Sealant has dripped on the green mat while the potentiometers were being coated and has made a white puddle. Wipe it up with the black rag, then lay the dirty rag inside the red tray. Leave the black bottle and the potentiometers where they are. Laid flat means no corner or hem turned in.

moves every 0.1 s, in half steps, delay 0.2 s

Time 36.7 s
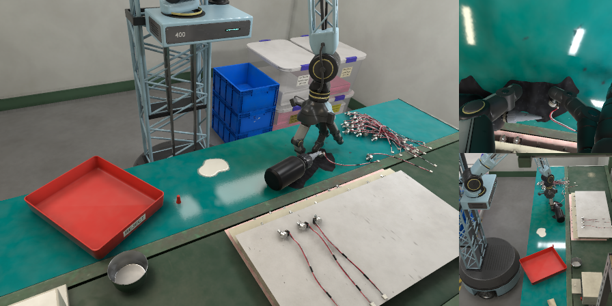C537 R574650460502599488581505558045t500465676i530623659m500533678r470623659e540474497

hold
R500502500
R498502501
hold
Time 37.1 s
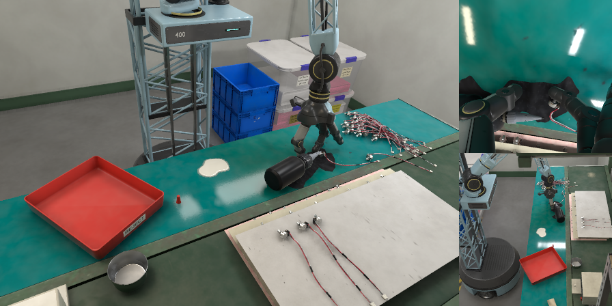C537 R574651460502599488581505558044t500465676i530623659m500533678r470623659e540475497

R497502497
R490502493
R487502491
R487502491
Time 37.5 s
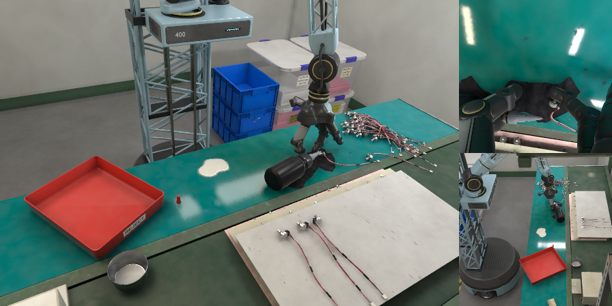C537 R574651460502599489581505558046t500465676i530623659m500535678r470623659e540474496

R487502491m500497500
R487502491
R487502491m500496500
R487502491m500495500
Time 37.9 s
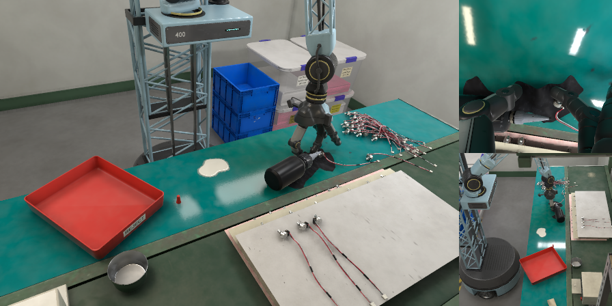C537 R571650458503599489581505558047t500465676i530623659m500536678r470623659e538474494

R489502494m500495500
Rm500495500
R497504499m500495500
hold
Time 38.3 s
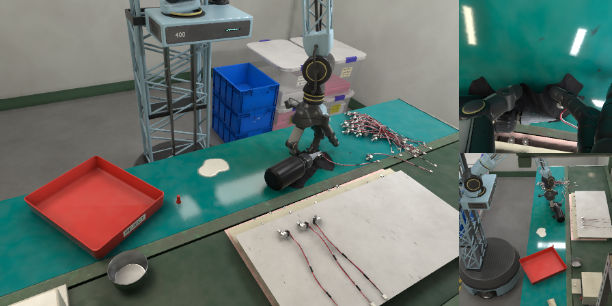C537 R569650457503599489581504558046t500465676i530623659m500534678r470623659e537474493

Rt500501500i500502498r500502498
R497502499t500505500m500494500
hold
R497500499t500505500m500494500
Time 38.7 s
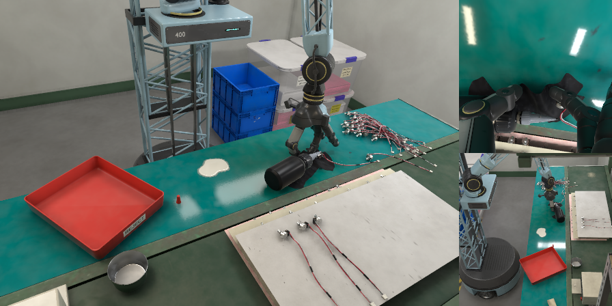C537 R569650457503599489581504558043t500466676i530622659m500533679r470622659e536474493

Rt500505500m500494500
Rt500505500m500494499
Rt500505500m500494499
R500502500t500505500m500494500
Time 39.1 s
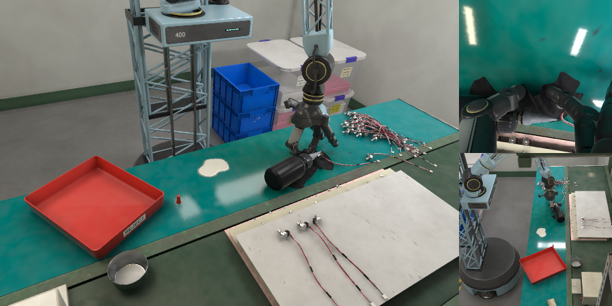C537 R569650457502599489581505558031t500472676i530622660m500527679r470622660e537474493

Rt500505500m500495500
Rt500505500m500495500
Rt500505500m500494500
Rt500505500m500494500
